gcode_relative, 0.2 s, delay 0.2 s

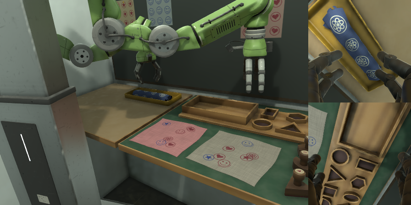R 240 -639 147, 0 0 -100, 100 6 0, 126, tips 18 -74 147, 18 74 147, -18 74 147, -18 -74 147. L 431 -170 103, 1 0 -100, -56 83 -1, 58, tips 19 37 147, 18 -37 147, -18 -37 147, -18 37 147. Base. Camera -592 -600 398, 87 35 -35, 34 -94 -10

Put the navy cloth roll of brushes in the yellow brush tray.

T2 G91 G1 X-3.9 Y1.4 Z15.7 A0.0 B0.2 C-16.9 S57.7
